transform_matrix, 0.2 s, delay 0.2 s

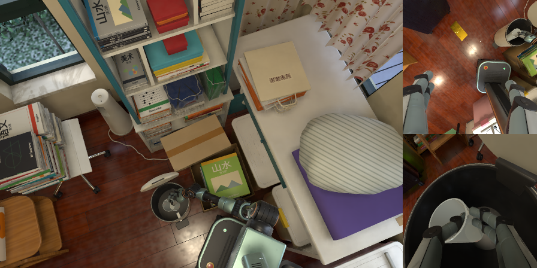R 543 -151 336, 54 40 -74, 28 -91 -29, 2, tips 0 -10 146, 12 6 145, -12 10 147. L 314 327 955, 0 0 -100, 0 -100 0, 126, tips 0 75 145, 12 -74 147, -12 -74 147. Camera 302 -88 2309, 12 -26 -96, -91 -41 0
right matrix: 0.795 0.283 0.536 0.543 0.056 -0.915 0.400 -0.151 0.604 -0.288 -0.743 0.336; gripper: 0.002; thumb: 0.000 -0.010 0.146; index: 0.012 0.006 0.145; middle: -0.012 0.010 0.147
left matrix: 1.000 0.000 -0.003 0.314 0.000 -1.000 -0.001 0.327 -0.003 0.001 -1.000 0.955; gripper: 0.126; thumb: 0.000 0.075 0.145; index: 0.012 -0.074 0.147; middle: -0.012 -0.074 0.147

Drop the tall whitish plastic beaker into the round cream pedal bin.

right matrix: 0.796 0.283 0.536 0.543 0.056 -0.915 0.401 -0.151 0.603 -0.289 -0.743 0.336; gripper: 0.036; thumb: 0.000 -0.028 0.145; index: 0.012 0.025 0.146; middle: -0.012 0.027 0.146
left matrix: 1.000 0.000 -0.001 0.314 0.000 -1.000 0.000 0.327 -0.001 0.000 -1.000 0.955
